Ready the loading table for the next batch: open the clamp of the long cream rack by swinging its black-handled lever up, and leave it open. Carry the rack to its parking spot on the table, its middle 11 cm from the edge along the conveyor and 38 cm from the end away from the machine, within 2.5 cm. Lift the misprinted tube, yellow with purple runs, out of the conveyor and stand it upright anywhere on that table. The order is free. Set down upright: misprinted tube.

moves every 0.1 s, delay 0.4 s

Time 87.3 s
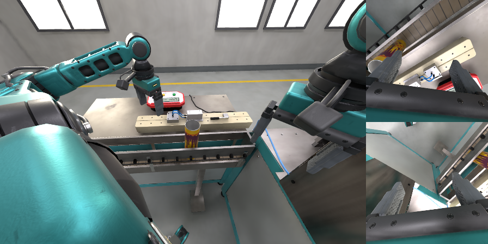C544 R551558285500600500425500566094e575467225 L469579349500600500425500566094e405543317

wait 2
Le503509500
Le505515500
L502500501500501500472e504510501
L508502506500503500500e502488507
L513504511500506500500e504475512
L514504513500506500500e509487512
L514504513500506500500e515508511
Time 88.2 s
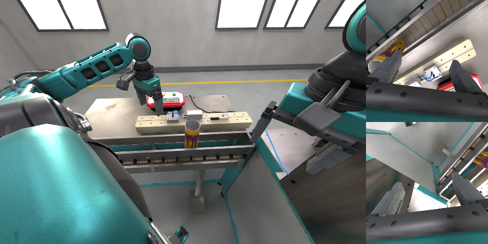C544 R551559285500600500425500566094e575467225 L469580349500600500425500566094e406547317

L515505512500506499500e518520511
L515505512500506500500e519521510
L515504513500506500500e519516510
L521506519501509500500e525510513
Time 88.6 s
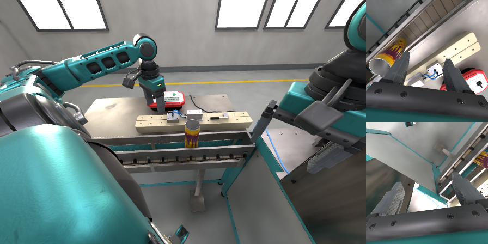C544 R551558285500600500425500566094e575467225 L473581352500600500430500571066e408541321

L530509527501514500500e533508518
L536511532500517500500e538502520
L538512533500517500500e541500519
L538511533501516499500e544502515
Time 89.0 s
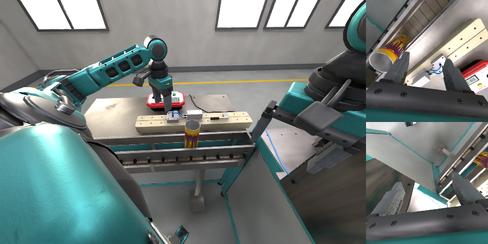C544 R551558285500600500425500566094e575467225 L480583358500600499437501577066e417549326

L538512533501516499500e547504512
L537517532501517499500
L536522530501516499500
L531525524501514500500
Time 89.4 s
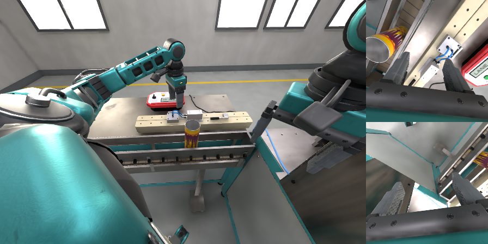C544 R551558285500600500425500566094e575467225 L494587371499600499456501590066e434551334

L525528519501511500500
L517525514501508499500
L510519510501505499500
L504512505
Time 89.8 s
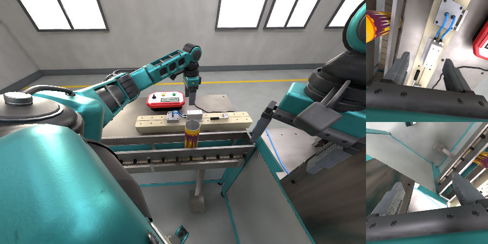C544 R551559285500600500425500566094e575467225 L511594385500600499480501598066e455552338

hold
L500501501
L500500501500500500500
hold
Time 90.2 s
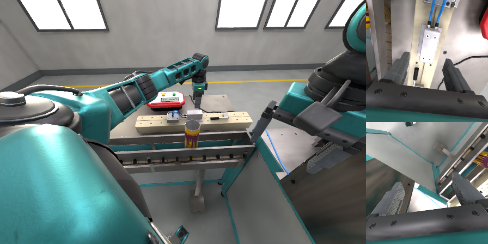C544 R551558285500600500425500566094e575467225 L519604392500600500493500600066e468552338

L500501500
L501507499
L502515499
L502526500
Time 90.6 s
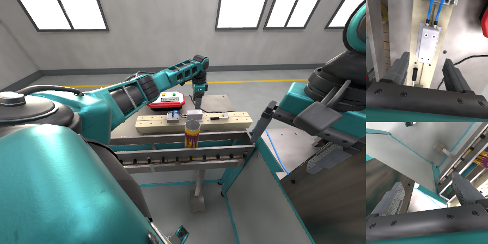C544 R551558285500600500425500566094e575467225 L519605392500600500493500600066e469552338

L503535500
L501536500
L500532499
L499524500
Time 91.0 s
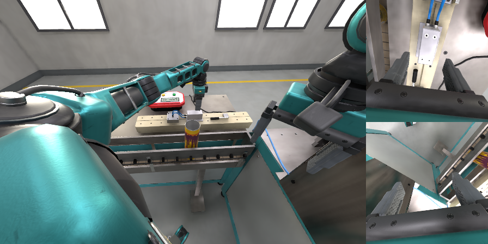C544 R551558285500600500425500566094e575467225 L519609392500600500493500600066e470553337

L499518501
L499511501
hold
L500500500
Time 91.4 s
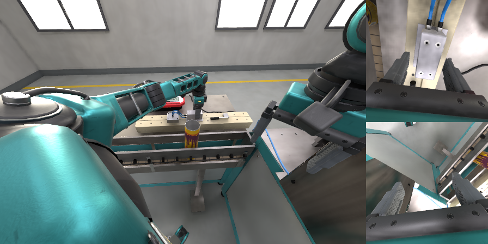C544 R551558285500600500425500566094e575467225 L520624392500600500493500600066e475558335

L500500500500500500460
L500500500500500500460
L500500500500500500460
L500500500500500500460
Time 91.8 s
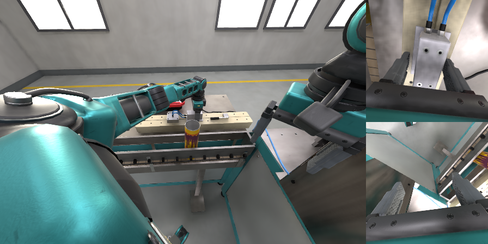C544 R551558285500600500425500566094e575467225 L520629392500600500494500600066e477559334

L500500500500500500460
L500499499500500500490
L500499499500500500490
L500499499500500500490
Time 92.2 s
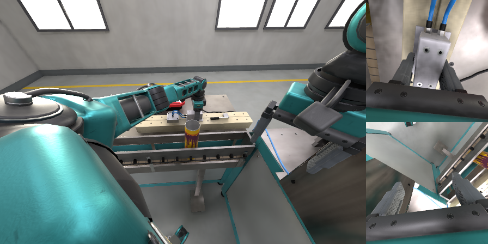C544 R551558285500600500425500566094e575467225 L520629392500600500494500600045e477559334

hold
hold
hold
hold
L496493498
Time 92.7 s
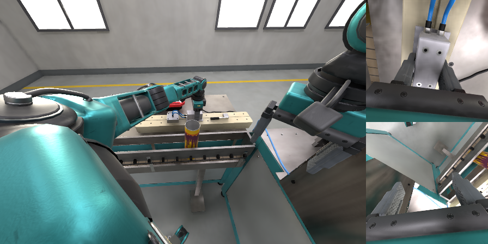C544 R551559285500600500425500566094e575467225 L520629392500600500494500600044e477559334

L489488498
L472487497
L455487496
L446489496e441499502
L445490495
L446491495
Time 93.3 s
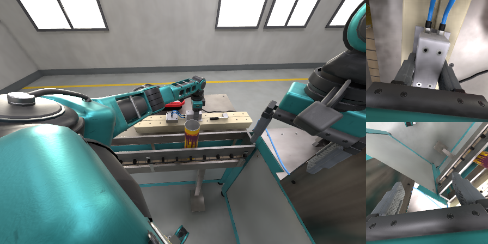C544 R551559284500600500425500566094e575467224 L517628390500600500494500600044e472560333

L445491494
L444491495
L444491495
L445491494
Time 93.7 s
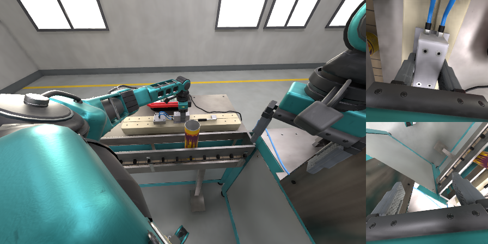C544 R551559284500600500425500566094e575467224 L497628387501600500494500600044e450562333

L445491493
L444491493
L444490495
L445490496
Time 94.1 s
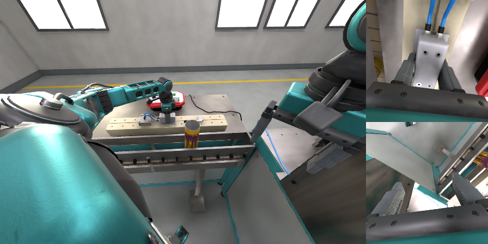C544 R551559284500600500425500566094e575467225 L476628385501600500494500600044e431559329

L445490497
L445490496
L444490494
L446490494
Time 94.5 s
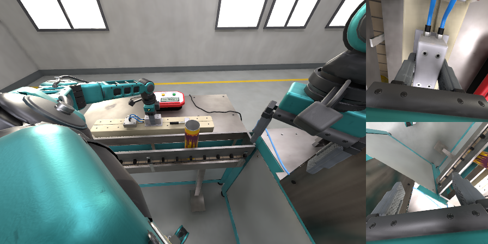C544 R551559284500600500425500566094e575467225 L455628381501600500494500600044e416550324

L450491496
L460493499
L471494500
L481494500
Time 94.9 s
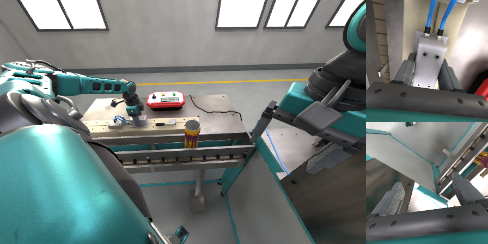C544 R551559284500600500425500566094e575467225 L435627378502600499494501600044e407538320

hold
hold
hold
L498497500
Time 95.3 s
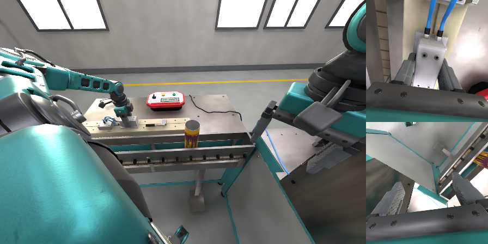C544 R551559285500600500425500566094e575467225 L423627377502600500494501600044e405531319

L502499499500499501515
L503499499500499501514
hold
hold
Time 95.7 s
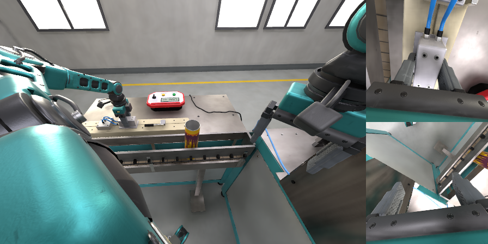C544 R551559285500600500425500566094e575467225 L422627377501600500494500600045e405530319

L500499500
L502492500
L504483500
L508472499
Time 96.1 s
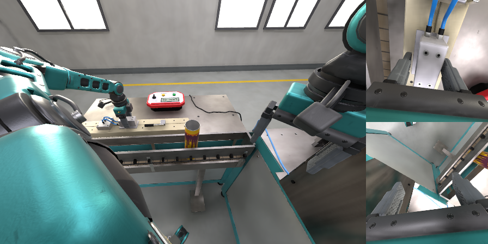C544 R551559285500600500425500566094e575467225 L422627377500600500493500600059e405530319

L514466498500500500481
L526473496
L537486493
L540495493
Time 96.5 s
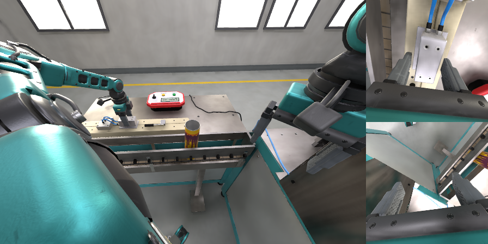C544 R551559285500600500425500566094e575467225 L424622377500600500493500600059e405527319

L537499495
L529500496
L519500497
L509499498
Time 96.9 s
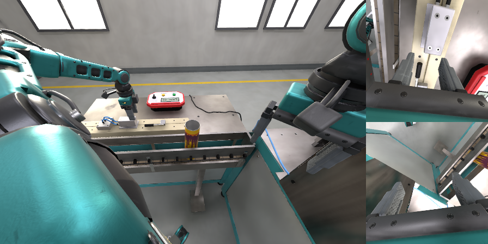C544 R551559285500600500425500566094e575467225 L437612375500600500493500600044e404522318

hold
L500500500
hold
L500502500
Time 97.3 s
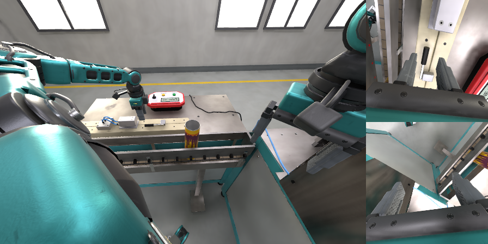C544 R551559285500600500425500566094e575467225 L448612373500600500493500600040e405529319

L499510500
L499521499
L499532499
L499536500
L499531500
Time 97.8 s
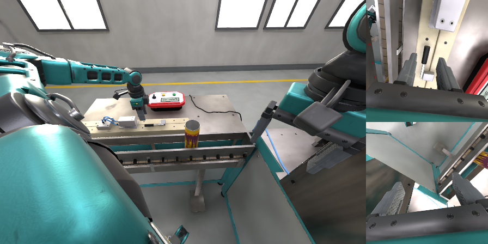C544 R551559285500600500425500566094e575467225 L448613373500600500493500600040e406529320

L499521501
L499511500
L500503500
hold
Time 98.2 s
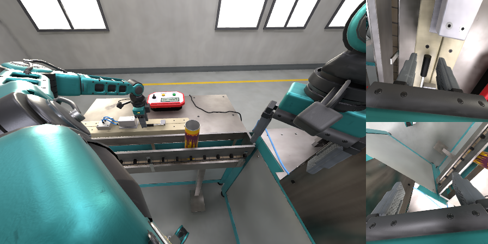C544 R551558285500600500425500566094e575467225 L447626373500600500493500600040e407537320

L500499500500501500460
L500500500
L500500500500500500500
hold
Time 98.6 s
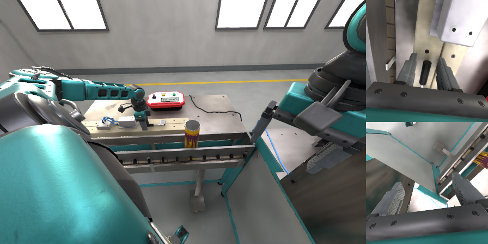C544 R551558285500600500425500566094e575467225 L447631373500600500493500600040e408542320

hold
hold
hold
hold
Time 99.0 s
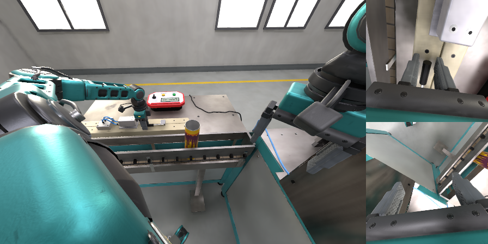C544 R551558285500600500425500566094e575467225 L447631373500600500494500600026e408542320

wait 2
L501492500
L502484500
L505477500
L508473500
L511474501
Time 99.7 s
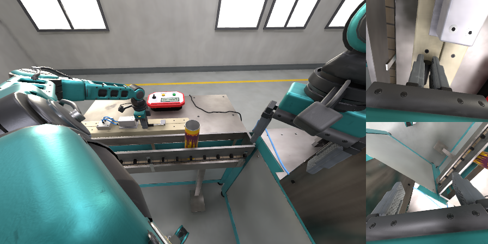C544 R551558285500600500425500566094e575467225 L447630373500600500494500600015e408542320

L512475501
L514477501
L515478500
L517480500
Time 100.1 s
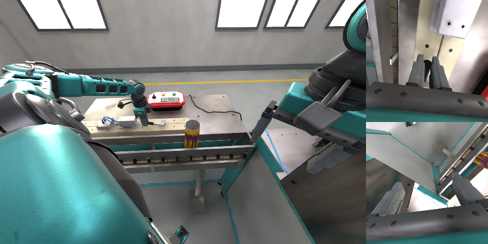C544 R551558285500600500425500566094e576467225 L448624373499600500494500600016e408538320

L518482500
L520484500
L521486501
L521488501
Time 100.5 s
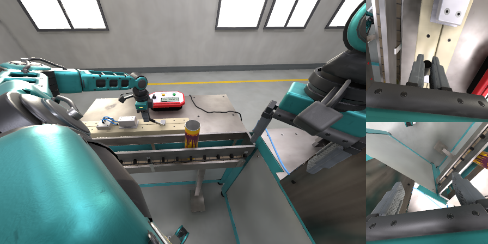C544 R551558285500600500425500566094e576467225 L452617373498600499494500600016e408537320

L521490501
L521490501
L522491501
L522491501e508506505
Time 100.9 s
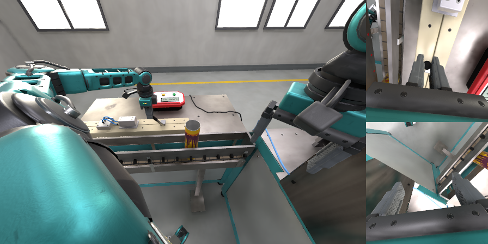C544 R551558285500600500425500566094e576467225 L458612373497600499494500600016e410540322

L522492502
L522493502
L522494501
L521496501
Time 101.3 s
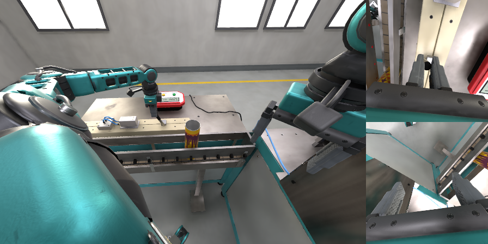C544 R551558285500600500425500566094e576467225 L464609374497600500493500600016e413544323

L520497500
L515497500
hold
hold
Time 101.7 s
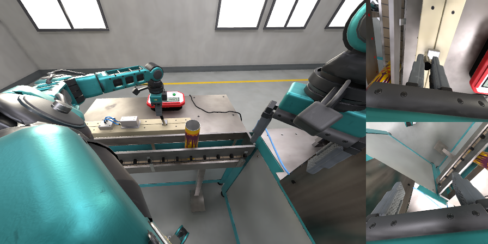C544 R551558285500600500425500566094e576467225 L470608374498600500493500600016e417548325

hold
L504500499
L501501499500500498522
hold
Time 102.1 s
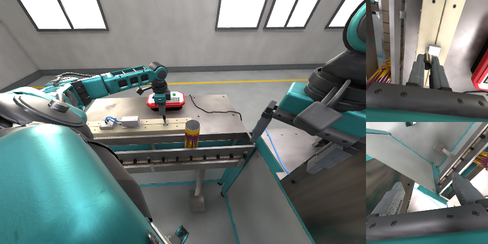C544 R551558285500600500425500566094e576467225 L474607374498600500493500600015e419550327

hold
L500501499
hold
hold
L501499500
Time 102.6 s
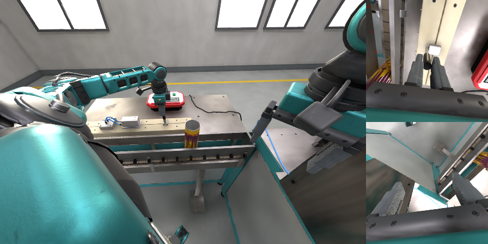C544 R551558285500600500425500566094e575467225 L474608374499600500493500600023e418549326

L503492500
L507483500500500499500
L514474498500500498500
L521468494500500497540
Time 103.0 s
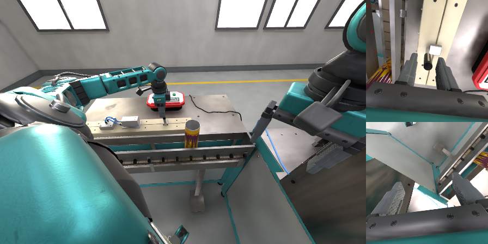C544 R551558285500600500425500566094e575467225 L474608374500600500493500600037e418549326

L526469485501500492540
L528474475501500487540
L524485468501500485540
L522495465500500484535
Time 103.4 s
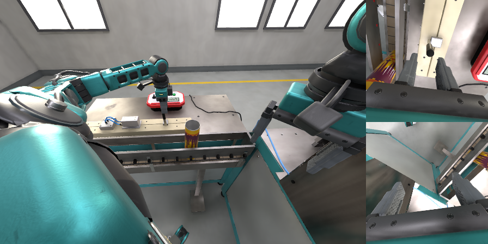C544 R551558285500600500425500566094e575467225 L478599373502600500493500600037e419549327

L521498463500500484500
L520497464501500484500
L519496467500500485500
L517497472500500486500
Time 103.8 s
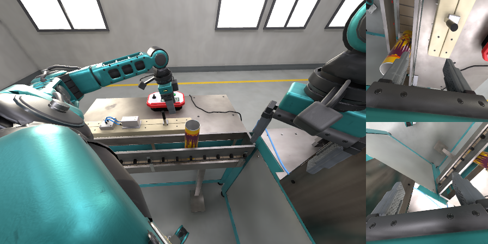C544 R551558285500600500425500566094e575467225 L490590362521598502493499600072e416545326

L513498480500500490500
L508498486500501493500
L504499493
hold
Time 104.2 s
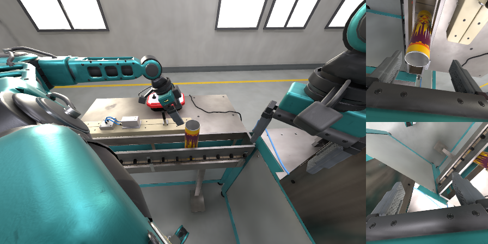C544 R551558285500600500425500566094e575467225 L498588347542591503493500600094e407532321

hold
L500500500
L501502500
L504510503
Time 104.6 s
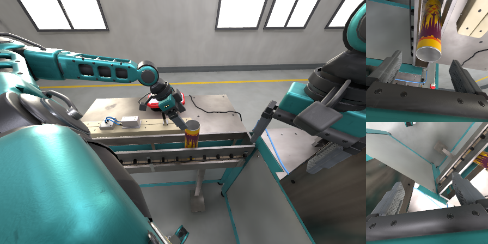C544 R551558285500600500425500566094e575467225 L501588342550587503494500600094e405525319

L509519506
L514527506
L517532504
L518532503
L517530502
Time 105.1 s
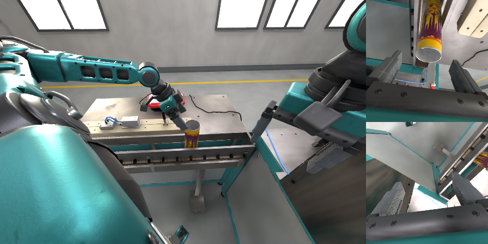C544 R551558285500600500425500566094e575467225 L502589343550587503494500600094e406528320

L514525500
L509519499
L505510500
hold
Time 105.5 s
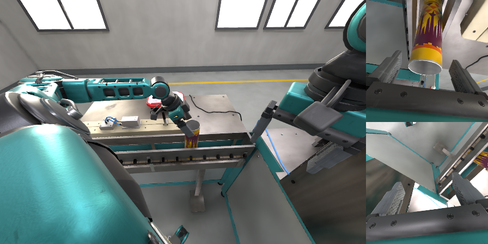C544 R551558285500600500425500566094e575467225 L509602345550587503494500600094e412548322

L500500500
L499500500500499500469
hold
hold
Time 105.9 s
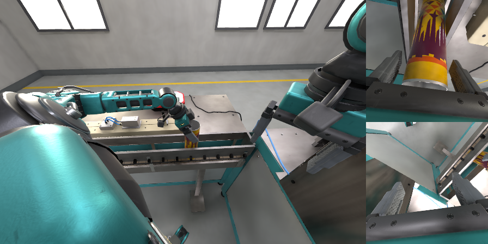C544 R551558285500600500425500566094e575467225 L514611345550587503494500600094e416556322

hold
hold
hold
hold
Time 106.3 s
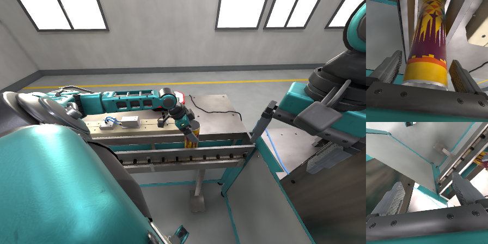C544 R551558285500600500425500566094e575467225 L514611345550587503493500600089e416556322

hold
hold
L501500500500500500495
hold
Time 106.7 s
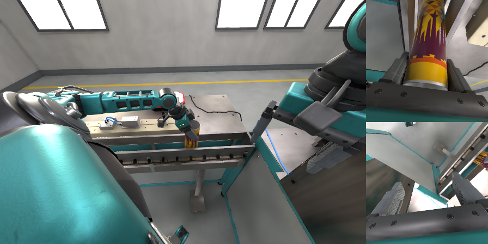C544 R551558285500600500425500566094e575467225 L514611345550587503493500600067e416556322

L500500500
hold
hold
hold
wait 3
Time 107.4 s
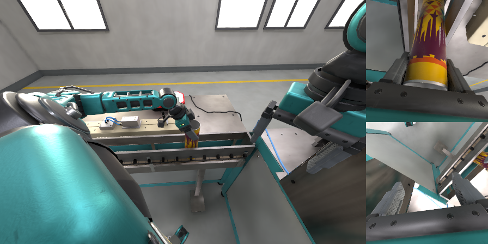C544 R551558285500600500425500566094e575467225 L514611345550587503493500600066e416556322

L500490500
L500478500
L500468500
L500461499
L501453499
L501449499
L500450498
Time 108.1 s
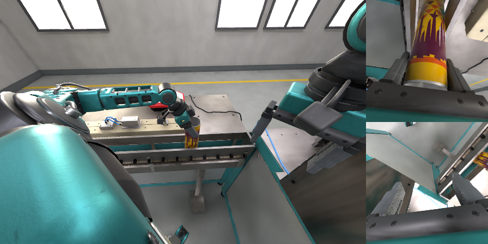C544 R551558285500600500425500566094e575467225 L514605345550587503493500600066e416554322

L499455498
L500466498
L502479499
L501490500
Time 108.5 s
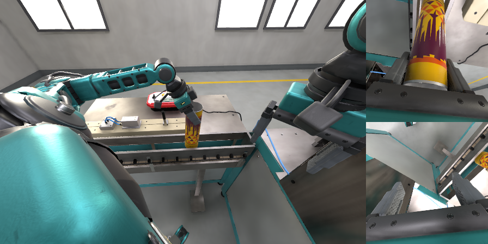C544 R551558285500600500425500566094e575467225 L514584344550587504493500600066e416548325

L500497500
hold
hold
L506501508
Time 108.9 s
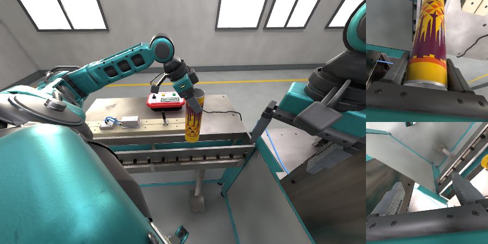C544 R551558285500600500425500566094e575467225 L514571344550587503493500600066e418546327

L512501518
L520502529
L525503537
L528502540
L529501541
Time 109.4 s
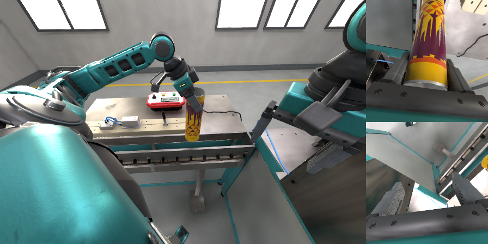C544 R551558285500600500425500566094e575467225 L515570345550587503493500600066e420547328

L529504541
L527510539
L519523529
L510536518
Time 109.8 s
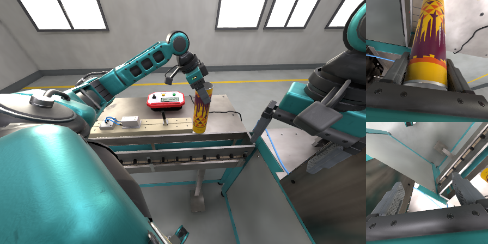C544 R551558285500600500425500566094e575467225 L525571360550587503493501600066e435554333

L503541509
L500539503e495511495
L500532500
L499523500
